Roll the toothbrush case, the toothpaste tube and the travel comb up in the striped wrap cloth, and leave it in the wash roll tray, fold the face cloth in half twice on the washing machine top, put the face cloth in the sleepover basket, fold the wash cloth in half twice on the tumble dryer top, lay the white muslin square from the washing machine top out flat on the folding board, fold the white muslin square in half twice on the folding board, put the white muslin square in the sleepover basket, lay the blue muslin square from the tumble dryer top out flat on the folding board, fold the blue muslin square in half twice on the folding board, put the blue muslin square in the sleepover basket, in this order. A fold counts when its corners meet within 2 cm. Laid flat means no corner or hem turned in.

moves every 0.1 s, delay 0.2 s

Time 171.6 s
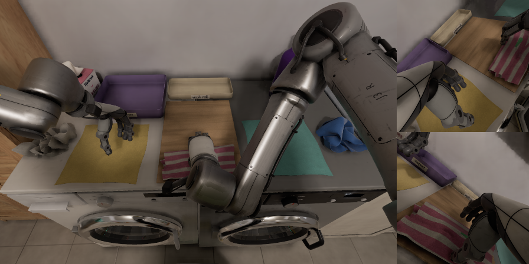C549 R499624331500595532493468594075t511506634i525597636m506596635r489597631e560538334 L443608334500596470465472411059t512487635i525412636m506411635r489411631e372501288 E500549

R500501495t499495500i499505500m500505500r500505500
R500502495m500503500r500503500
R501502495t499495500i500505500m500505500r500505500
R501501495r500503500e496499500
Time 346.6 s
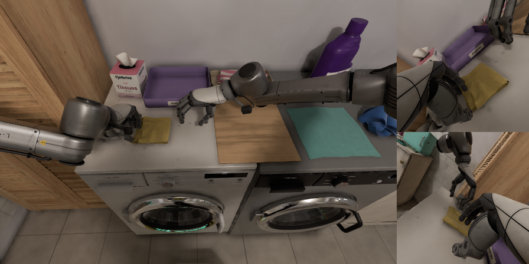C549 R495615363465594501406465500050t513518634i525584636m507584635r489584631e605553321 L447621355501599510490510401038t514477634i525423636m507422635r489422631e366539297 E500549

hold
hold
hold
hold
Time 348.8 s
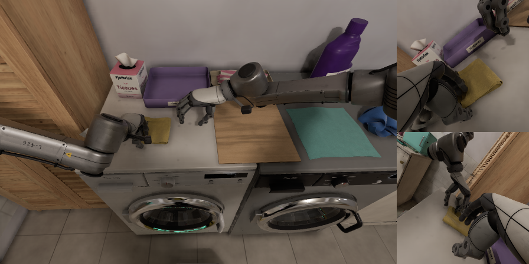C549 R495616363465594501406465500050t513518634i525584636m507584635r489584631e605553321 L451630356500599512500512401036t514475634i525424635m507423635r489423631e371549304 E500549

hold
L500499499
hold
hold
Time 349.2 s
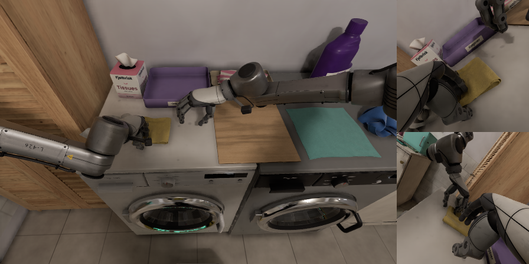C549 R495616363465594501406465500050t513518634i525584636m507584635r489584631e605553322 L451632355500599512500512401035t514475634i525424635m507423635r489423631e371550304 E500549

hold
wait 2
L500499501497501500500r500501500
L499499502495501500500t501496500i500504500m500504500r500504500
L499499503494500500500t500497500i500502500m500501500r500506500
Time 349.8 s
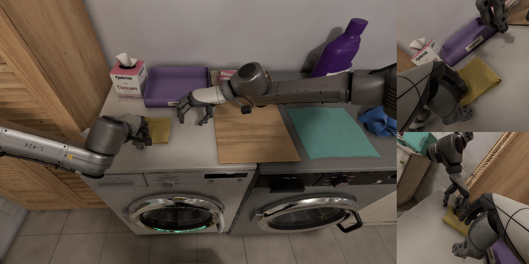C549 R495616363465594501406465500050t513518634i525584636m507584635r489584631e605553321 L451632355500599512500512401036t514475634i525424635m507423635r489423631e371550304 E500549

L500498503494500500500t501492498i499504499m500502499r500505500
L501497503494500500500t500499500i500501500m500501500r500501500
L500497502496500500500t500498500i500504500m500504500r500503500
L500498502498500500500t500499501r500503500
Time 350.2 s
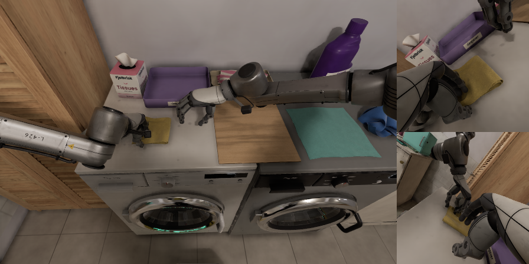C549 R495616363465594501406465500050t513518634i525584636m507584635r489584631e605553321 L450632357500600503499503400027t515470633i524427635m507425635r489428631e372547304 E500549

L500499502i500504500m500504500
Lt500497500m500504500
Lt500494498i500503499m500502499r500504500
Lt501486496i499507498m500503499
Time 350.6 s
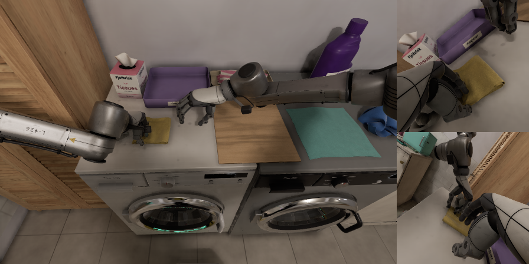C549 R495616363465594501406465500050t513518634i525584636m507584635r489584631e605553321 L450631358500600500499500400022t515469634i525431635m507430635r489431631e372545305 E500549

Lt501483495i499510498m499504499r500504500
Lt501487496i499507498
Lt499494498i500504499m500503499r500502500
Lt499499500m500502500r500502500
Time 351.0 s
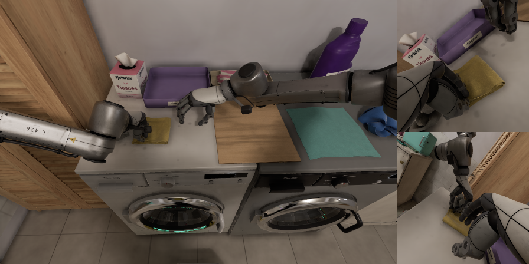C549 R495616363465594501406465500050t513518634i525584636m507584635r489584631e605553321 L450631358500600500499500400001t518454630i524439633m506434634r489435631e372545305 E500549

Lt498502501i500501500m500500501r500502500
Lt498504502i500499501r500502500
L501499500t499502501i500500501r500502500
L502498500t499502501m500501500
L502498501t500495499i500504499m500503500r500502500
L501498501t500492498i499505498m500504499
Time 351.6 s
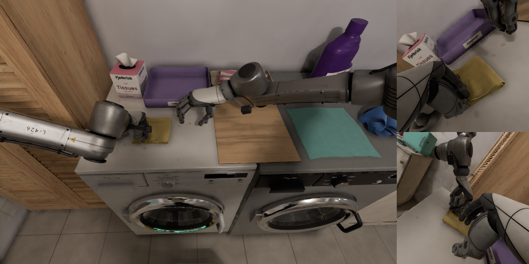C549 R495616363465594501406465500050t513518634i525584636m507584635r489584631e605553321 L450631358500600500499500400003t518457632i524439634m506436635r489439631e373545305 E500549

L501498502t500489496i499507497m500504498
L500498501500499500500t500489496i499507498m500504499r500502500
L500498501t500490496
L501498501500500500500t500490496i499508497
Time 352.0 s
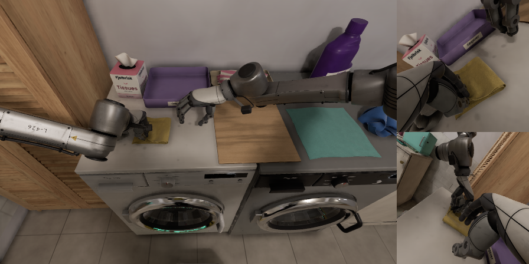C549 R495616363465594501406465500050t513518634i525584636m507584635r489584631e605553321 L451631359500600500499500400000t518453631i524441634m506440633r489441631e373545306 E500549

L501499500t500492497i499508497m500502499r500502500
Lt500491497m500502499
Lt500491497
Lt500491496m500503499
Lt500491496i498509497
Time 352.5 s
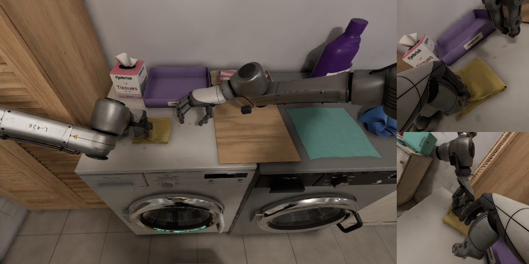C549 R495616363465594501406465500050t513518634i525584636m507584635r489584631e605553321 L451631359500600500499500400000t519450631i525441634m506441634r489444632e373544306 E500549

Lt500491496r500501500
Lt500491496
L501496499t500491496i498510496
L501490498t500491496
L501486498t500491496
L501486497t500491496
L501486497t500491496e503488501
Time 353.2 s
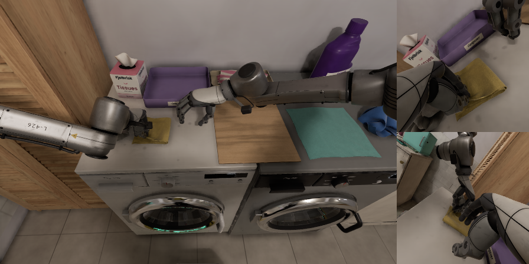C549 R495616363465594501406465500050t513518634i525584636m507584635r489584631e605553321 L451629359500600500499500400000t519450631i524441635m506442634r489445631e373543306 E500549

L502486497t500491496e502488501
L502486498t500491496
L502486498t500491496
L501489498t500491496
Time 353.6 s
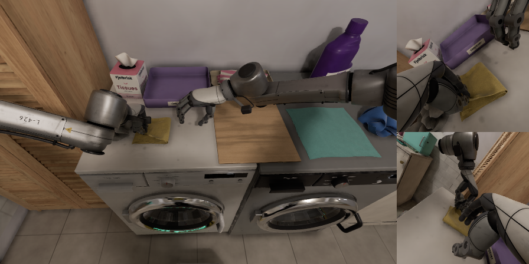C549 R495616363465594501406465500050t513518634i525584636m507584635r489584631e605553321 L451623359500600500499500400000t519450631i524441635m506442634r489445631e373539305 E500549

Lt500491496
Lt500491496
Lt500491496
L501499499t500491496
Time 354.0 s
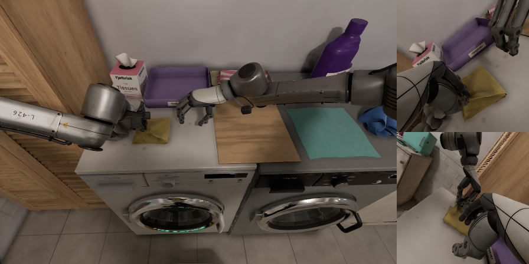C549 R495616363465594501406465500050t513518634i525584636m507584635r489584631e605553321 L452620358500600500499500400000t519450631i524441635m506442634r489445631e372537305 E500549

L503491500501500500500t500491496
L508479502503500500500t500491496
L511471504505500500500t500491496
L512468505505500500500t500491496e507484504
L511468504504500500500t500491496
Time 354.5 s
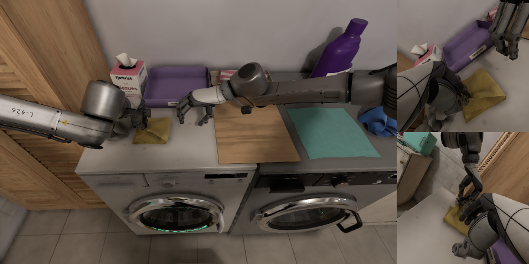C549 R495616363465594501406465500050t513518634i525584636m507584635r489584631e605553321 L453616359500600502499502400000t519450631i524441635m506442634r489445631e373535305 E500549

L510469504504500500500t500491496
L507469503505499500500t500491496
L503467502505500501500t500491496
L501466501504500500500t500491496e500480494
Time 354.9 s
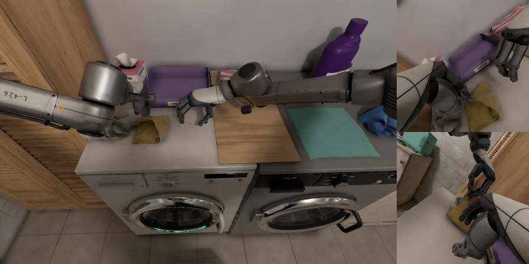C549 R495616363465594501406465500050t513518634i525584636m507584635r489584631e605553321 L457603361501600508499508400000t519450631i524441635m506442634r489445631e375528305 E500549

L500466501504500500500t500491496
L501466501503500500500t500491496
L501466501503500500500t500491496
L501466500504500500500t500491496
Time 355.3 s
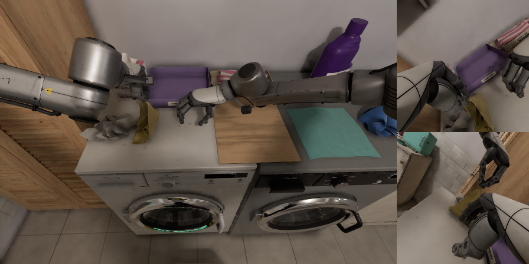C549 R495616363465594501406465500050t513518634i525584636m507584635r489584631e605553321 L458589363501599515500515401000t519450631i524441635m506442634r489445631e375521303 E500549

L501467500504500501500t500491496
L501466501504500500500t500491496e501484493
L500466501504500500500t500491496e501484492
L500466501504500500500t500491496e500485492
